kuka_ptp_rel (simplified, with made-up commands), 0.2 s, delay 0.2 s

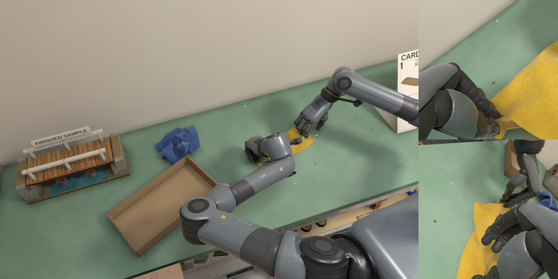R joints 47 49 -38 93 97 -80 -54, 575 -135 67, 1 0 -100, -9 100 0, 42, tips 17 17 123, 26 76 124, 6 76 125, -15 76 121. L joints 62 53 -80 115 32 -74 93, 575 81 27, 0 0 -100, -99 -12 0, 0, tips 16 -38 125, 24 -52 125, 6 -51 126, -13 -48 121. Torso joints 649. Camera -50 464 1027, 60 -19 -77, -38 -92 -7

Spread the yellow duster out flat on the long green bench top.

R: PTP_REL {A1 0.97, A2 -2.19, A3 -1.20, A4 -2.47, A5 0.78, A6 -2.16, A7 -4.51}
R: GRIP(43.0)
